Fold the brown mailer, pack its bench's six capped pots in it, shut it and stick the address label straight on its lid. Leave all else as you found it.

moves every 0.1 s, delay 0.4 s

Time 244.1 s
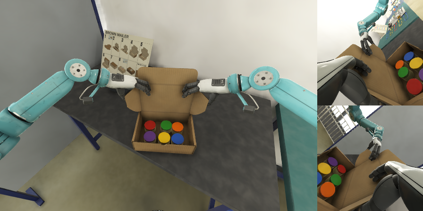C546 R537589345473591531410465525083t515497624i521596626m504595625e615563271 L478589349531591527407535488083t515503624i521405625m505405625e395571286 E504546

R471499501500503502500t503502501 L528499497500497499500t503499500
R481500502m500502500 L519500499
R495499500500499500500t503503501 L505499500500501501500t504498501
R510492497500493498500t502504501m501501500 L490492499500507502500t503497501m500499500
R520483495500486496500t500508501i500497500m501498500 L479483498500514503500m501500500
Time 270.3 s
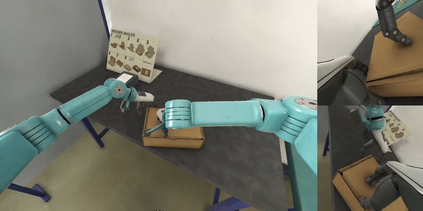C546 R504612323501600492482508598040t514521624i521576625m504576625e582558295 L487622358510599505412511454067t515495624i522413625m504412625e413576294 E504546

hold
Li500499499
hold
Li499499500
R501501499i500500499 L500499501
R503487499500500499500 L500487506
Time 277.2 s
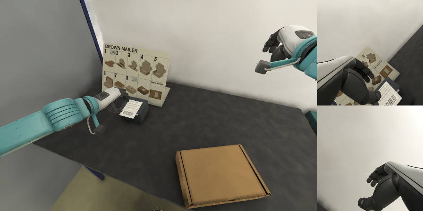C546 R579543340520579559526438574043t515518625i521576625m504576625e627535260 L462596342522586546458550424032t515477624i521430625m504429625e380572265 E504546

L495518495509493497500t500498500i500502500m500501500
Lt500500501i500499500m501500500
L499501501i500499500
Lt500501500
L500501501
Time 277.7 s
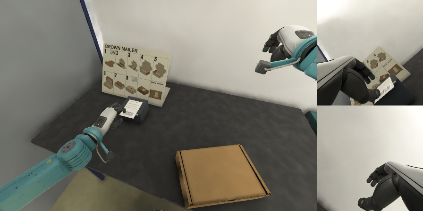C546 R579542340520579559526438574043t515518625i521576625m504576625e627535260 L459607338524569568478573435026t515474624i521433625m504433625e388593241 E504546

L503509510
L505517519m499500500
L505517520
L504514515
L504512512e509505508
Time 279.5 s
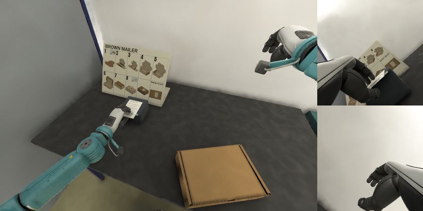C546 R579543340520579559526438574043t515518625i521576625m504576625e627535260 L462619349522567571480574436022t515472624i521435625m504435625e399602243 E504546

Lt500496500i500505500m500501499
Lt500495500i500505500
Lt500498500i500501500m501503499
Lt500494498i499504498m501505499
Lt500492497i499505497
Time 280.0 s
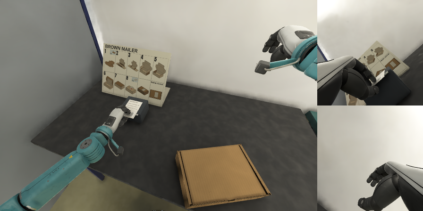C546 R579543340520579559526438574043t515518625i521576625m504576625e627535260 L462618349522567571480574436009t515466625i521442625m504442626e399602244 E504546

hold
Lt500494498i500504499
hold
hold
Lt500494498i499505498m500505498
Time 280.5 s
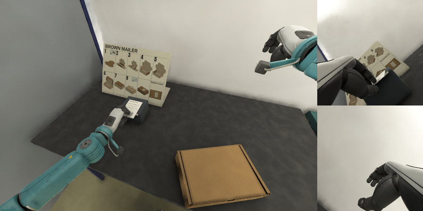C546 R579543340520579559526438574043t515518625i521576625m504576625e627535260 L461618349522567571480575437005t516464624i521445625m504443626e399602243 E504546

Lt500493498
Lt501492498i499506498
Lt501491497m500506498
Li500507497
Lt501490497i500508497
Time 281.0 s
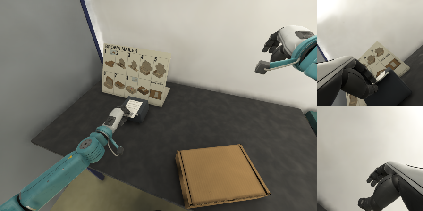C546 R579543340520579559526438574043t515518625i521576625m504576625e627535260 L461618349522566571480575437004t515463624i521445625m504443626e399602243 E504546

L500502501t501491497m500507497
L500494501
L500483501
L500470500i499508497
L500459499
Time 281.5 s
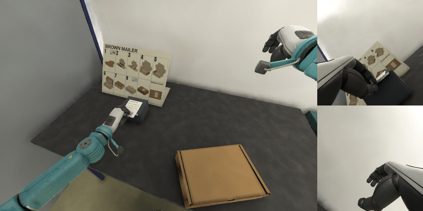C546 R579543340520579559526438574043t515518625i521576625m504576625e627535260 L462618349522566572480575437001t515461623i521446625m504443626e399602243 E504546

L500454499
L499452500500499500500e482477522
L491451501498495500500
L484452501496490500500
L480452501495487500500
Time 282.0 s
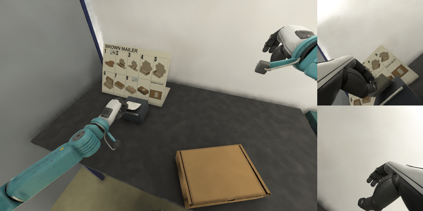C546 R579542340520579559526438574043t515518625i521576625m504576625e627535260 L462603349522567571480574436000t516459623i521448624m504447624e393596249 E504546

L480452502495487500500
L480452502495487500500e502482529
L480453501495487500500e505481532
L479452501496486501500e509480534
L479452502495486501500
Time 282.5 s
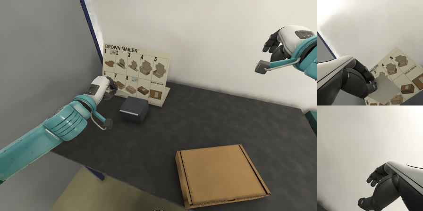C546 R579542340520579559526438574043t515518625i521576625m504576625e627535260 L454578349512571570490571430000t515459623i521448624m504447624e387585261 E504546

L480452503495487500500
L481456502495488500500
L488472501497492501500
hold
L499500500
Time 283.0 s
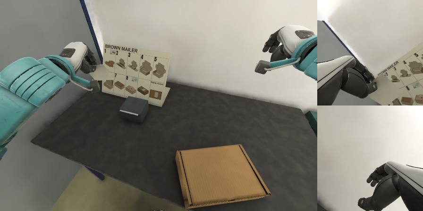C546 R579542340520579559526438574043t515518625i521576625m504576625e627535260 L443554350496576565506565424000t515459623i521448624m504447624e390575278 E504546

hold
B499499500
Lt500493498i500507497m501502500 B496495502
B492488506
B486480510
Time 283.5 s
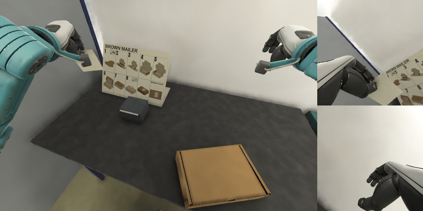C546 R579543340520579559526438574043t515518625i521576625m504576625e627535260 L438542350488579560515561422000t515459623i521448624m504447624e394567287 E504546

B480472513
B475465516
Lt500492497i499508497m500504498 B471458519
B468453522
B465450524
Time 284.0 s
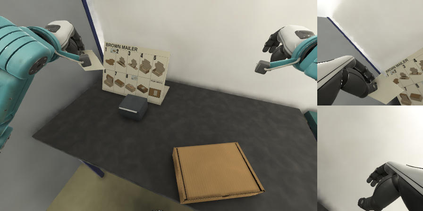C546 R579543340520579558526438574043t515518625i521576625m504576625e627535259 L438543350489579560515561422000t515459623i521448624m505447625e394567286 E504546

B463447525
B463446526
B463446526
B464447525
B466450523
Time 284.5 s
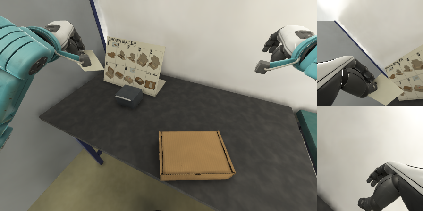C546 R579543340520579558526438574043t515518625i521576625m504576625e625535261 L438543350489579560515561422000t515459623i521449624m505447625e392567290 E504546

B468455521
B471460519
B476465517
B481472513
B486481509
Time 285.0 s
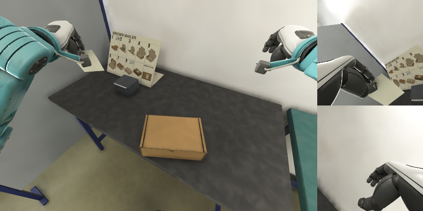C546 R579542340520579559526438574043t515518625i521576625m504576625e627535260 L438542350488579561515562423000t515459623i521449624m505447625e394568287 E504546

B492489506
hold
hold
hold
hold
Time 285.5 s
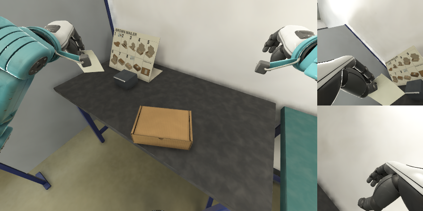C546 R579543340519579559526438574043t515518625i521576625m504576625e626535260 L438542350488579561514562423000t515459623i521449624m505447625e393567287 E504546

hold
hold
hold
L518513496505503500500
L536526493510505500500
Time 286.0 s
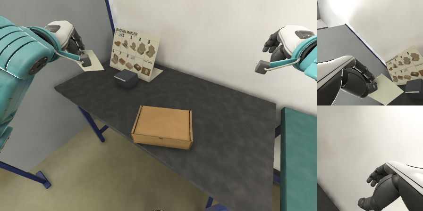C546 R579543340520579559526438574043t515518625i521576625m504576625e627535260 L438542350488579560515562423000t515459623i521449624m505447625e394567287 E504546

L545533494512506500500
L546533496513506500500
L544533492513506500500e516529489
L542532487512506500500e514527486
L541532485512506500500e515527484
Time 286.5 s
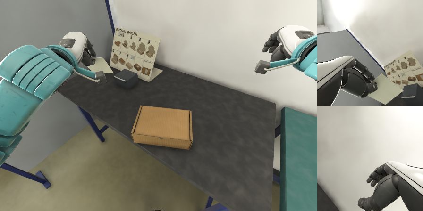C546 R579543340520579559526438574043t515518625i521576625m504576625e627535260 L445548349491574566512567427000t515459623i521449624m505447625e396573285 E504546

L542531487513506500500e517526484
L542532489513506500500e518523486
L542532490512506501500
L542532490512507501500t501491498
L543531491513507500500
